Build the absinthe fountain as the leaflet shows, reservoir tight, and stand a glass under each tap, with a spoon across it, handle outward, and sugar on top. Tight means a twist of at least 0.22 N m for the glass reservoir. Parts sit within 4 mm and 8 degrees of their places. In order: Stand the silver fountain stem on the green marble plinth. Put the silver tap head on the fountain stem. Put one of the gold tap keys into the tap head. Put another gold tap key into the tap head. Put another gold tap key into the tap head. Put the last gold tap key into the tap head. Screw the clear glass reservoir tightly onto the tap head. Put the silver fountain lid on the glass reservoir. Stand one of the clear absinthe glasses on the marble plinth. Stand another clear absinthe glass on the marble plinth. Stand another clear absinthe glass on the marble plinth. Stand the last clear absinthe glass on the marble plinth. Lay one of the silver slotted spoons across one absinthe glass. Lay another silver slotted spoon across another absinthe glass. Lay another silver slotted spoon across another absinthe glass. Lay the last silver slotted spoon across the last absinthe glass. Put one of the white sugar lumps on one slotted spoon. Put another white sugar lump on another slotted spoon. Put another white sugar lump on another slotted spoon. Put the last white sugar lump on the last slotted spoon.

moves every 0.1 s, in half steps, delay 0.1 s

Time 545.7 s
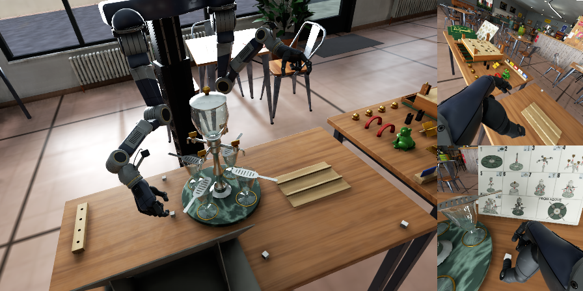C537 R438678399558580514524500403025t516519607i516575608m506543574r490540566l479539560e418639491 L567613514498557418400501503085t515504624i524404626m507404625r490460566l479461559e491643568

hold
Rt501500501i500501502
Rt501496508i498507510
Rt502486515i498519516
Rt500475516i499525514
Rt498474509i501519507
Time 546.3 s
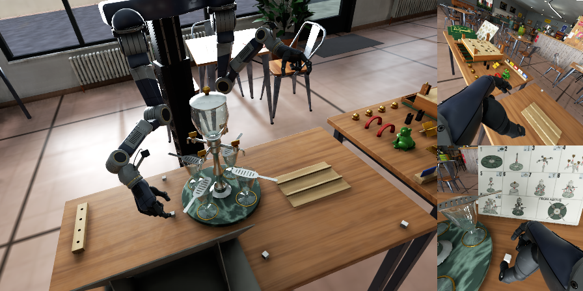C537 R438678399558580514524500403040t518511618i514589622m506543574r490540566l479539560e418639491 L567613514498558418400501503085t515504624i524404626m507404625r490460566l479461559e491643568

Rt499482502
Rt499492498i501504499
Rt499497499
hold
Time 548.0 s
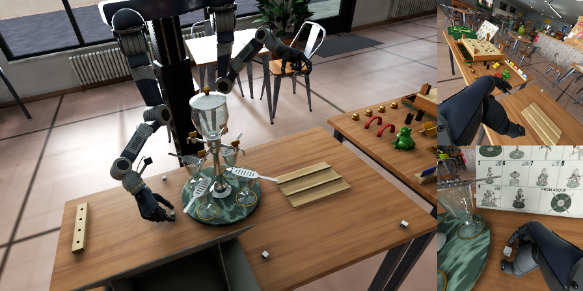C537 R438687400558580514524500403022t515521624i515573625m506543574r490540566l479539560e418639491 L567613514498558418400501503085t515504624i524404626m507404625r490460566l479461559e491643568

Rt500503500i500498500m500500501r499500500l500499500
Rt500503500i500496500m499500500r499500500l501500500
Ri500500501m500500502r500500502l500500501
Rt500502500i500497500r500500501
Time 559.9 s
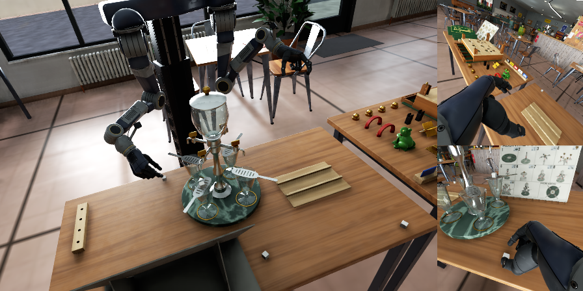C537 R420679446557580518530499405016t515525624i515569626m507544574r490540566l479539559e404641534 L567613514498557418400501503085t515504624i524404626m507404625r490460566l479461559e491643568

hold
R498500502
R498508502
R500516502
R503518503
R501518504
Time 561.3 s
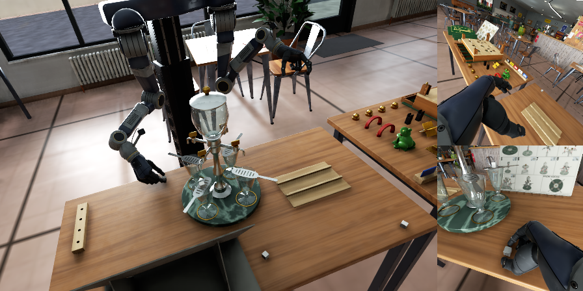C537 R421687447557580518530499405016t515525624i515569626m507544574r490540566l479539559e404640535 L567613514498557418400501503085t515504624i524404626m507404625r490460566l479461559e491643568

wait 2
Rt500505500i501493500
hold
Rt500505500i501493500
Rt500505500i500493500
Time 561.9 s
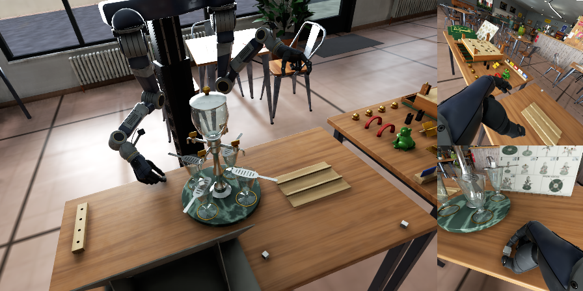C537 R421687447557580518530499405009t515529624i516563626m507544574r490540566l479539559e404640535 L567613514498557418400501503085t515504624i524404626m507404625r490460566l479461559e491643568

Rt500504500i500493500
Rt500505500i501493500
Rt500503499i501495498m500500499
Rt501508497i502491496m500500497r500500498l500501498
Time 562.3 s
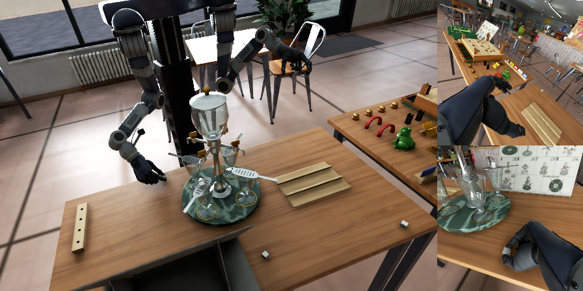C537 R421687447557580518530499405005t515531625i516559627m507544574r490540566l479539559e404640535 L567613514498557418400501503085t515504624i524404626m507404625r490460566l479461559e491643568

Ri501492496r500500497l501500497
Rt501511497i501490497m500500497
Rt500510498m500500497r500500497l501501498
Rm500500497r500500497l500500498
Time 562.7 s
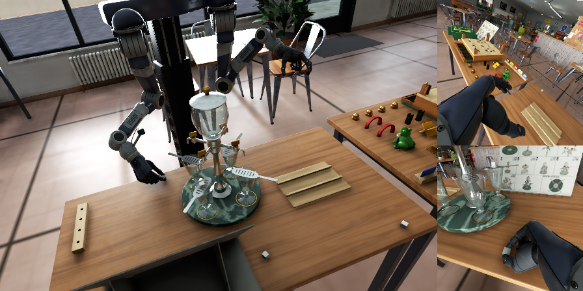C537 R421687447557580518530499405004t515532624i516558626m507544572r490540563l479539557e404640535 L567613514498558418400501503085t515504624i524404626m507404625r490460566l479461559e491643568

hold
R500494502t501510498m500500497r500500497l500500498
R498484500
R498478500
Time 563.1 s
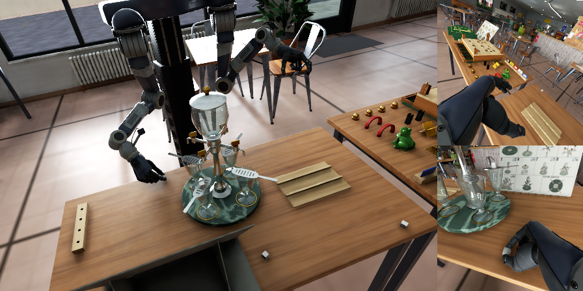C537 R421687447557580518530499405004t515532625i516558626m507544568r491540560l479539554e404640535 L567613514498557418400501503085t515504624i524404626m507404625r490460566l479461559e491643568

R500476502m500500497r499501499l500501499
R503482503
R500490502
Rr500501499l500501499
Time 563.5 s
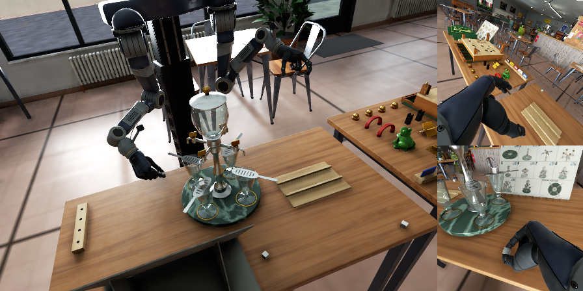C537 R421683447557580517530499405004t515532625i516558626m507544565r490541559l479540553e403640536 L567613514498557418400501503085t515504624i524404626m507404625r490460566l479461559e491643568

hold
hold
R497490497
R494476491
R490456482
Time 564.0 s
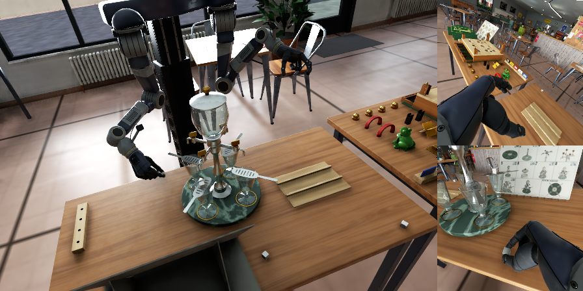C537 R421682447557580518530499405004t515532625i516558626m507544564r490542558l478541552e404640535 L567613514498557418400501503085t515504624i524404626m507404625r490460566l479461559e491643568

R489438476
R492428471
R498426470
R509426467500498500500
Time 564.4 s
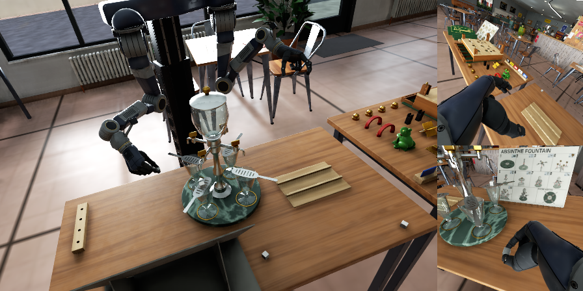C537 R419670441557580517530499405004t515532625i516558626m507544564r490542558l478541552e406642527 L567613514498557418400501503085t515504624i524404626m507404625r490460566l479461559e491643568

R518426470
R529428473
R536436476
R547450482
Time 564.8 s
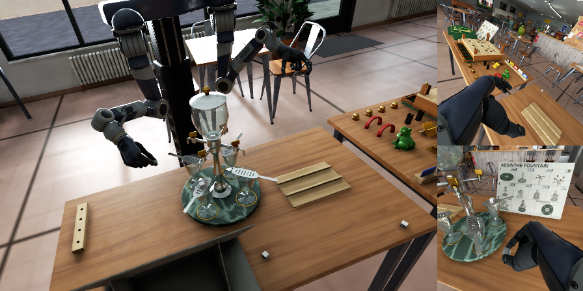C537 R423654435557580518531499405004t515532625i516558626m507544564r490542558l478541552e410643515 L567613514498558418400501503085t515504624i524404626m507404625r490460566l479461559e491643568

R559464487
R568478492
R573488497
R572498501
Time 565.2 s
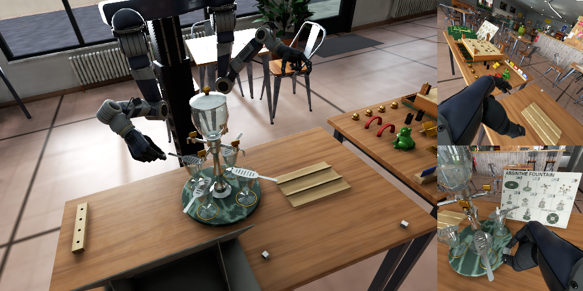C537 R435646431557580518531499405004t515532625i516558626m507544564r490542558l478541552e411643511 L567613514498557418400501503085t515504624i524404626m507404625r490460566l479461559e491643568

R566506504
R559512508
R551512510
R537510509
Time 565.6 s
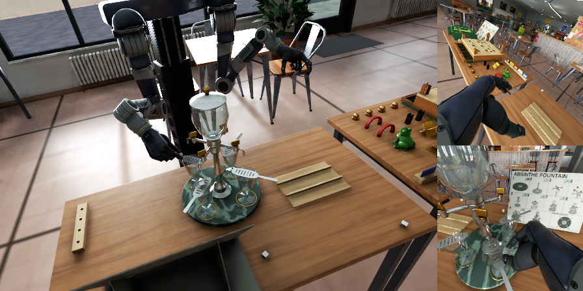C537 R450647431557580518531499405004t515532625i516558626m507544564r490542558l478541552e409643514 L567613514498558418400501503085t515504624i524404626m507404625r490460566l479461559e491643568

R522506508
R509502504t502510497m500501500r500501499
hold
hold
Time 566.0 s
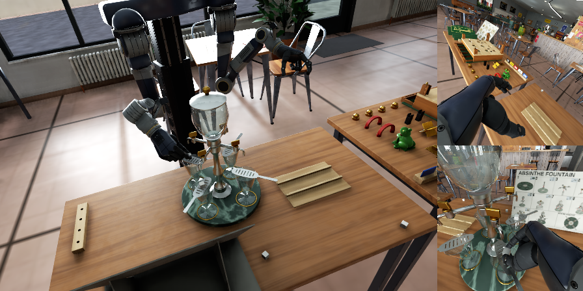C537 R456648433557580518531499405004t515532625i516558626m507544564r490542558l478541552e408643516 L567613514498557418400501503085t515504624i524404626m507404625r490460566l479461559e491643568

R500500502
R502502502
R507508503
R509512504
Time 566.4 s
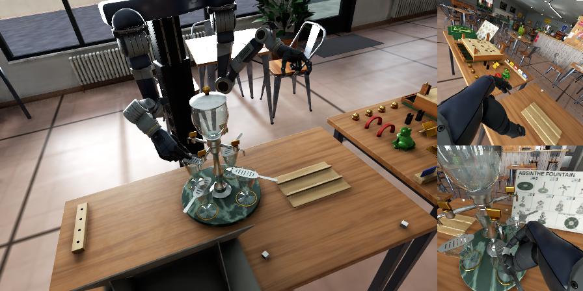C537 R456649433557580518531499405004t515532625i516558626m507545564r490542557l478541552e408643516 L567613514498557418400501503085t515504624i524404626m507404625r490460566l479461559e491643568

R505510505
R500508502500502500500
R500506500
hold
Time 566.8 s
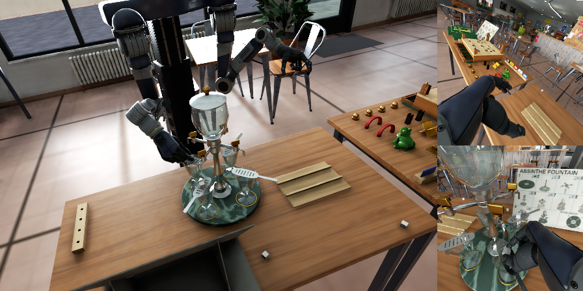C537 R458651433557580518531499405004t515532625i516558626m507545564r490542557l478541552e407643518 L567613514498557418400501503085t515504624i524404626m507404625r490460566l479461559e491643568

hold
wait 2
Rt501505499i501495499
Rt500501500i500499500
Rt500498500i500501500
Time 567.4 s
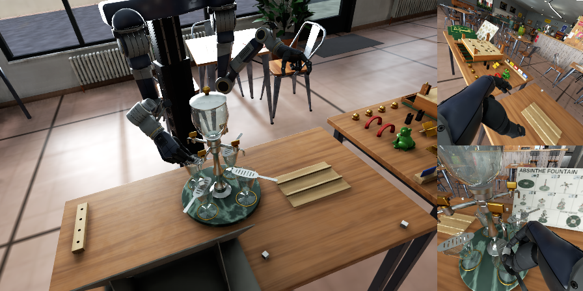C537 R458651433557580518530499405005t515532625i516558626m507545564r490542557l478541552e407643518 L567613514498557418400501503085t515504624i524404626m507404625r490460566l479461559e491643568

Rt500497500i500502500
Rt500496499i499504499
Rt500493499i499510499m500500502r500499502l500500502
Rt500495500i499509499m500498504l501498503
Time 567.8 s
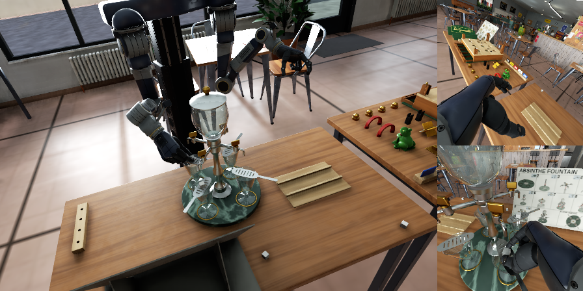C537 R458651433557580518530499405009t515529625i516561626m507545564r490542557l478541552e407643518 L567613514498557418400501503085t515504624i524404626m507404625r490460566l479461559e491643568

Rt500498500i500506500m500499503r500498506l500498505
Ri500501500m500498505r500499505
Rl500500504
Rm500499504r500500502
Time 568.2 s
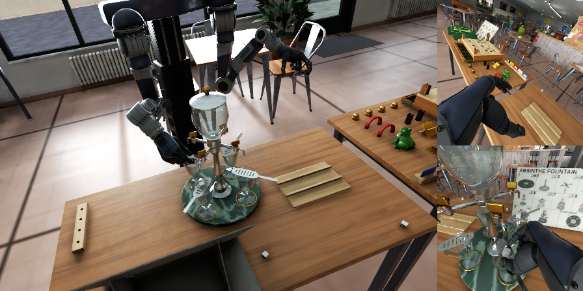C537 R458651433557580518530499405016t515525624i515569626m507543568r490540562l478539556e407643518 L567613514498557418400501503085t515504624i524404626m507404625r490460566l479461559e491643568

Rr500500502
Rm499500502r500500502l500500501
Rm499501502r500500502
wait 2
R494496501m500501501
R490490500
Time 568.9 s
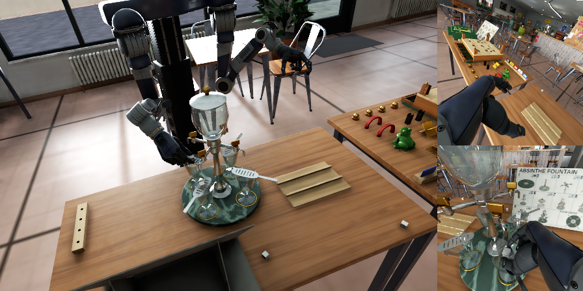C537 R458651433557580518530499405016t515525624i515569626m506543573r490540566l478539559e407643518 L567613514498557418400501503085t515504624i524404626m507404625r490460566l479461559e491643568

R479480496
R468472495
R452470496
R438470499
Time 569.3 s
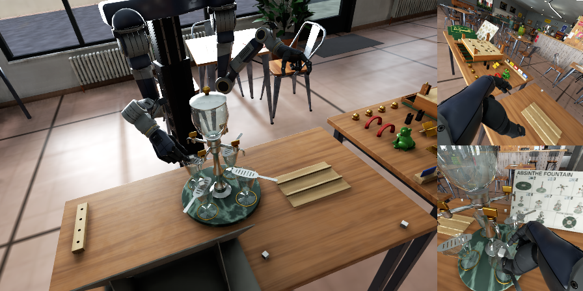C537 R454648432557580517530499405016t515525624i515569626m506543574r490540566l478539559e408643516 L567613514498557418400501503085t515504624i524404626m507404625r490460566l479461559e491643568

R427472501
R419474503500502500500
R417476505502508498500
R418478509501512496500
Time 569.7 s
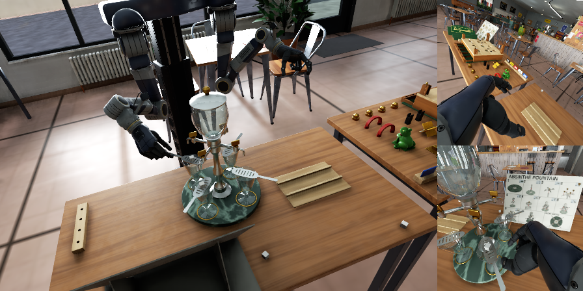C537 R441642432557580517530499405016t515525624i515569626m506543574r490540566l478539559e411643511 L567613514498557418400501503085t515504624i524404626m507404625r490460566l479461559e491643568

R417482514501518494500
R418484520500524492500
R421484521502528491500
R423486521502530489500
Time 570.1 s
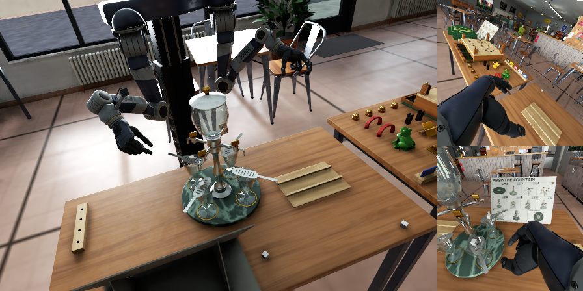C537 R421637434563577509516498401016t515525624i515569626m506543574r490540566l478539559e411643511 L567613514498557418400501503085t515504624i524404626m507404625r490460566l479461559e491643568

R425488520502530489500
R430488519502526491500
R450490515501518494500
R469494509499512496500
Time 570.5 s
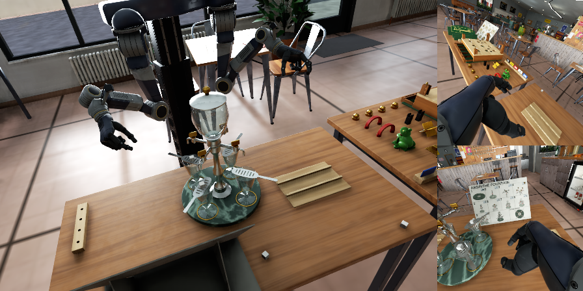C537 R405634438569572495494499400016t515525624i515569626m506543574r490540566l478539559e411643513 L567613514498557418400501503085t515504624i524404626m507404625r490460566l479461559e491643568

R485496505
R495498503
hold
hold
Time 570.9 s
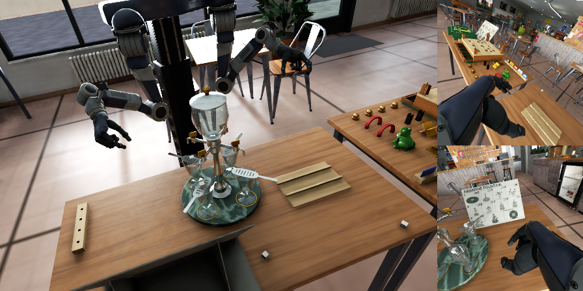C537 R401634439570571491489499401016t515525624i515569626m506543574r490540566l478539559e411643512 L567613514498557418400501503085t515504624i524404626m507404625r490460566l479461559e491643568

L498500502
R498510502e503510495 L498510502e500510498
R498526502e503528495 L500526502e501528496
R500540502e500540500 L500540502e501540504
R500546502e499542506 L498546502e497542517
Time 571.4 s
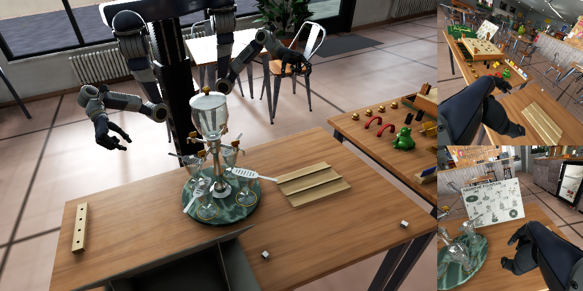C537 R400637439570571491489499401016t515525624i515569626m506543574r490540566l478539559e411646512 L567616514498558418400501503085t515504624i524404626m507404625r490460566l479461559e491646568

R500544502e499542506 L498544500e497542515
R498536502e501542496 L498536502e502540489
R498520502e502530489 L501520504e505530474
L498506500
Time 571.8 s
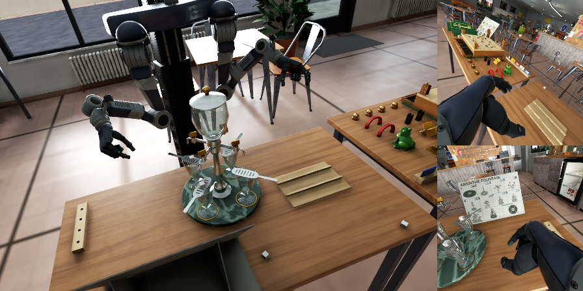C537 R400646439570571491489499401016t515525624i515569626m506543574r490540566l478539559e411655513 L567626514498557418400501503085t515504624i524404626m507404625r490460566l479461559e490655570

hold
hold
hold
hold
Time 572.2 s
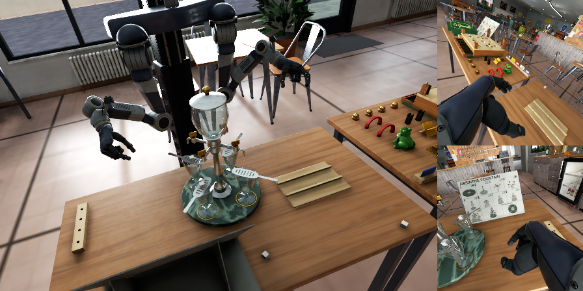C537 R401647439570571491489499401016t515525624i515569626m506543574r490540566l478539559e411657512 L567626514498557418400501503085t515504624i524404626m507404625r490460566l479461559e491657568

B501502497
B505506489
B510511478
B515516467
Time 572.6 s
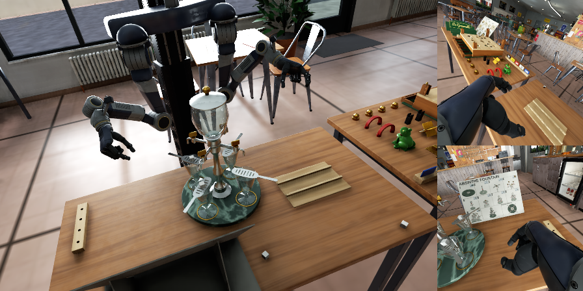C537 R400647439570571490487499401016t515525624i515569626m506543574r490540566l478539559e412657512 L567626512497557418400501504085t515504624i524404626m507404625r490460566l479461559e492657567

B519522457
B523526448
B527530440
B531533434
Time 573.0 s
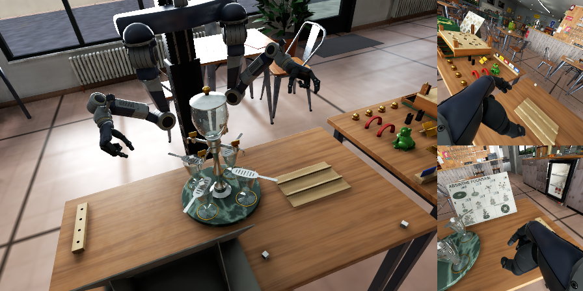C537 R398647442569571483477499403016t515525624i515569626m506543574r490540566l478539559e418657514 L571626497489558419401501514085t515504624i524404626m507404625r490460566l479461559e505657559

B533535428
B535536424
B536538422
B536538422
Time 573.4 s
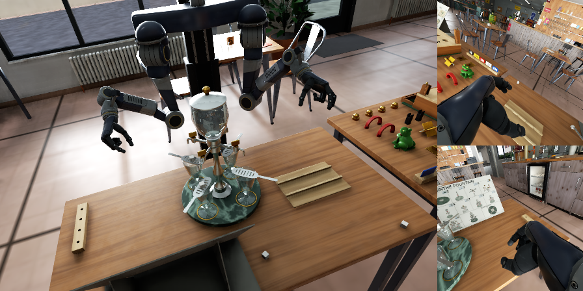C537 R394647450563571468455499411016t515525624i515569626m506543574r490540566l478539559e429657515 L576626463470557424407501537085t515504624i524404626m507404625r490460566l479461559e523657540

B536537422
B535536425
B532535429
B529532434
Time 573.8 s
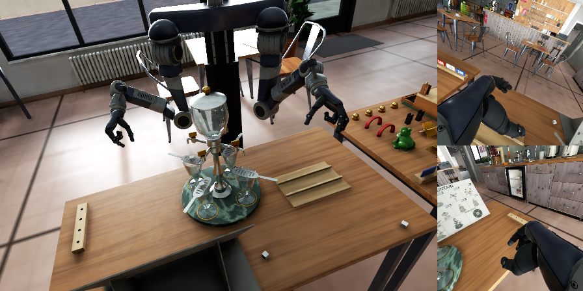C537 R392647459553571454435499424016t515525624i515569626m506543574r490540566l478539559e441657514 L571627429453557433418500558085t515504624i524404626m507404625r490460566l479461559e538657516

B526529441
B523525450
B519520459
B514515469
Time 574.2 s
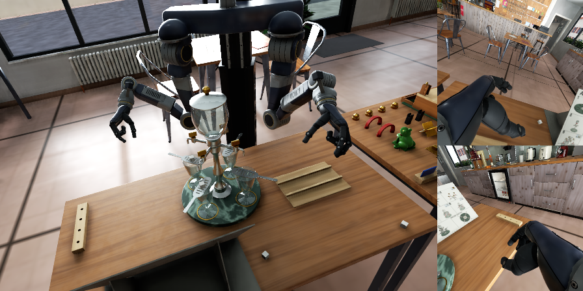C537 R392647466544571445423499437016t515525624i515569626m506543574r490540566l478539559e450657511 L563627404442557443430500572085t515504624i524404626m507404625r490460566l479461559e546657496

B508510480
B503505491
hold
hold
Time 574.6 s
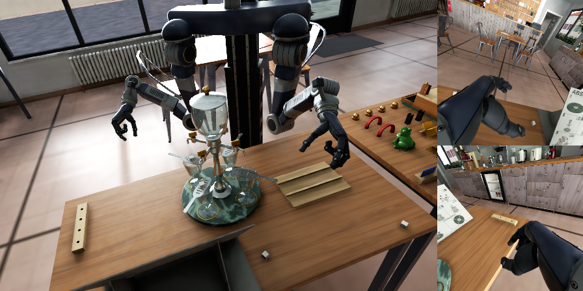C537 R392647468540571442419499442016t515525624i515569626m506543574r490540566l478539559e453657509 L558627395438558447435500576085t515504624i524404626m507404625r490460566l479461559e548657488

hold
hold
hold
hold
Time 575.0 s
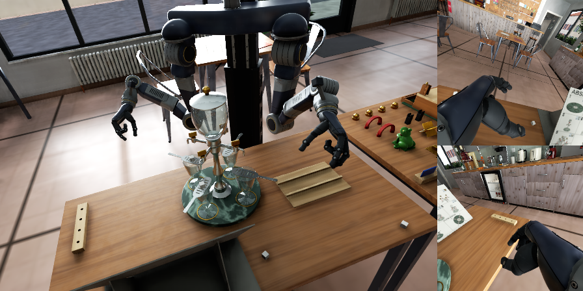C537 R391647469540571442419499442016t515525624i515569626m506543574r490540566l478539559e453657510 L558626395438558447435501576085t515504624i524404626m507404625r490460566l479461559e548657488

hold
hold
Li499499500m499503500
Lt500503500i497496500m498518495
Lt500506499i494493499m498543478
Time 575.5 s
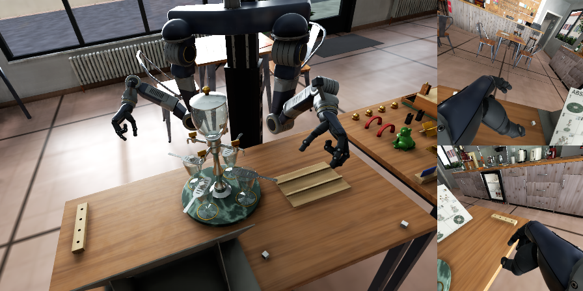C537 R391647469540571442419499442016t515525624i515569626m506543574r490540566l478539559e453657509 L558626395438558447435501576085t515504624i523403626m506405625r490460566l479461559e548657488

Lt500508499i493493498m500545460
Li494495498m502532459
hold
Lm500503491
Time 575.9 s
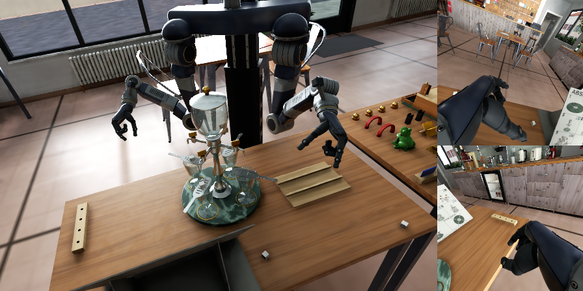C537 R391647469540571442419499442016t515525624i515569626m506543574r490540566l478539559e453657509 L558626395438558447435501576072t515511623i516396624m506453588r490460566l479461559e548657488

Lm500501494
hold
hold
hold
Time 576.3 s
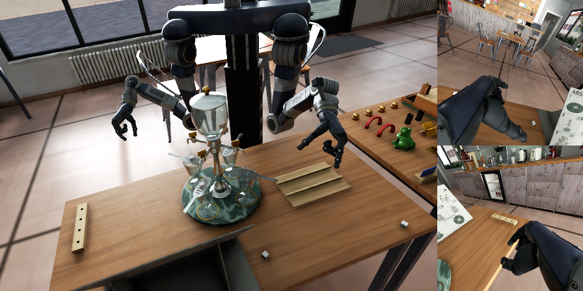C537 R391647469540571442419499442016t515525624i515569626m506543574r490540566l478539559e453657509 L558626395438558447435501576072t515512623i515394623m506456575r490460566l479461559e548657488

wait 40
L510506498t500492501i500510502
L522514495502500498500t500484501i500518502
L540528494503502495500t500485501i500517501
L555538490505502495500t500487500i500512500
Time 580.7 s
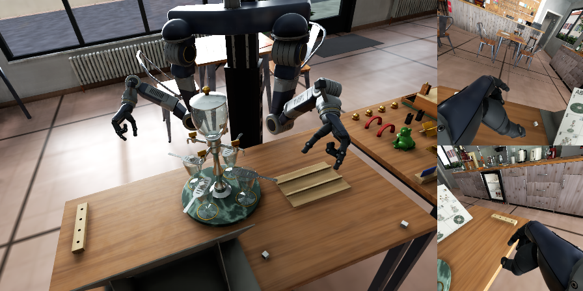C537 R391647469540571442419499442016t515525624i515569626m506543574r490540566l478539559e453657509 L561629394439559447435501576054t515501624i515408626m506456575r490460566l479461559e547656488

L565544486505502495500t500487500i500512500
L568546483505502493500t500486500i500513500
L568548483505500493500t500487500i500512500
L568548485505500493500t500490500
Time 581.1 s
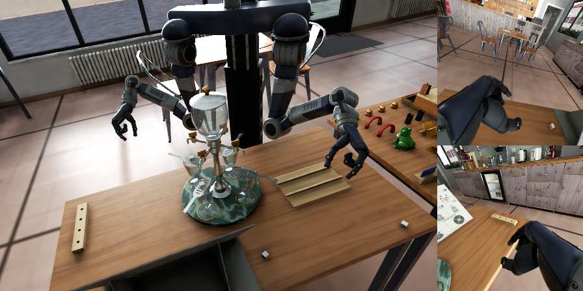C537 R391647469540571442419499442016t515525624i515569626m506543574r490540566l478539559e453657509 L575639391440563451437501577031t515485624i515423625m506456575r490460566l479461559e544656478

L569550489507502492500t500492500i500505500
L569550489507502492500t500498500i500504500
L568550485507502492500t500497500
L568548483504500491500t500498499i500504499m500500499r500500499
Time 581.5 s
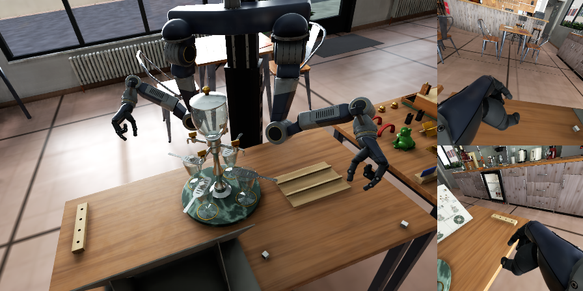C537 R391647469540571442419499442016t515525624i515569626m506543574r490540566l478539559e453657509 L590650388443568455438500579020t515477624i515429625m506456574r490460566l479461559e544653466

L566548484504500491500t500498500i500501500m501500500r499500500
L567550486507500492500t500497499i500504499m500500499r500500499
L567550486507500492500t501493499i501507499m500500497r500500497l500499498
L565552488505500493500t500501500i500499500m499500500r500499500l500500501
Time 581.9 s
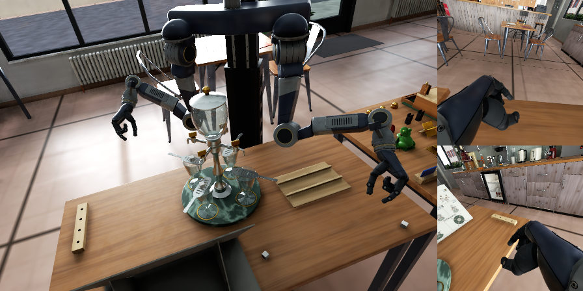C537 R391647469540571442419499442016t515525624i515569626m506543574r490540566l478539559e453657509 L605662384446573458439500579015t515475624i515432625m506457574r490460566l479461559e550650456

L565550488505502493500r500500501l500500501
L567548486505502493500t499504501m500500502
L565544486504500491500
L556540486504500491500
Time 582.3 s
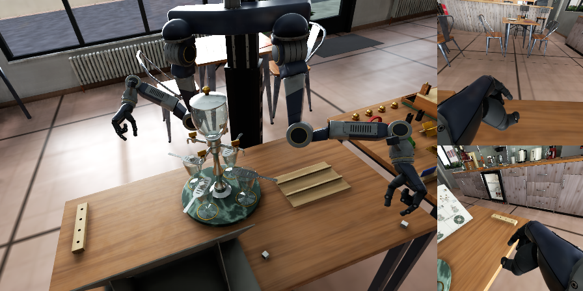C537 R392647469540571442419499442016t515525624i515569626m506543574r490540566l478539559e453657509 L620673381449577462441500580017t515476624i516431625m506457574r490460566l479461560e559646449

L541528491505500495500
L526516497
L512506499
L502502502500498498500
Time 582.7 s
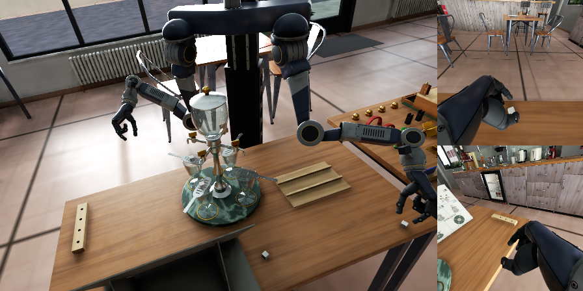C537 R392647469540571442419499442016t515525624i515569626m506543574r490540566l478539559e453657509 L628679379451579464441500581017t515476624i516431625m506457574r490460566l479461560e567642445

hold
L498498500500500498500
hold
hold
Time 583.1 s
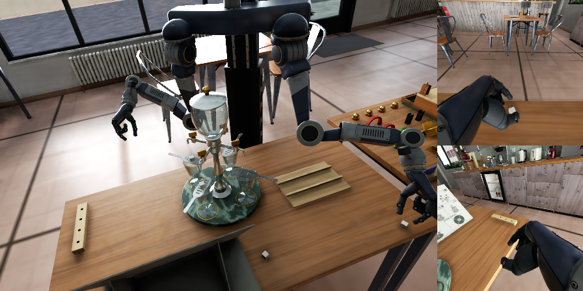C537 R392647469540571442419499442016t515525624i515569626m506543574r490540566l478539559e453657509 L628679379452580464441501580017t515476624i516431625m506457574r490460566l479461560e567642445

hold
hold
L499498504
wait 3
L500506500500498500500
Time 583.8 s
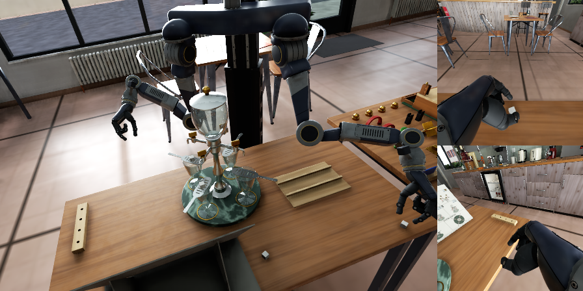C537 R392647469540571442419499442016t515525624i515569626m506543574r490540566l478539559e453657509 L628679379452580464441501580017t515476624i516431625m506457574r490460566l479461560e567642446

L500514500e495498497
L498518502500496500500
L500516502500496500500
L500518502500496500500
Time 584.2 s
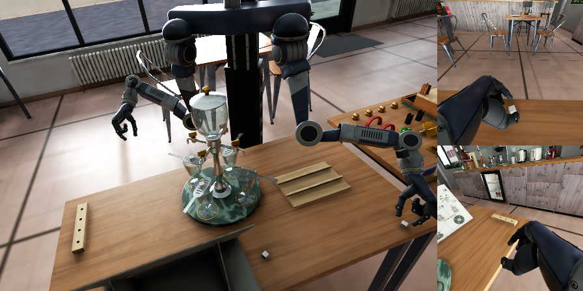C537 R392647469540571442419499442016t515525624i515569626m506543574r490540566l478539559e453656510 L628682379453580463439501579017t515476624i516431625m506457574r490460566l479461560e566642445

L500518500
L500518500500496500500
L502516500
L500510500
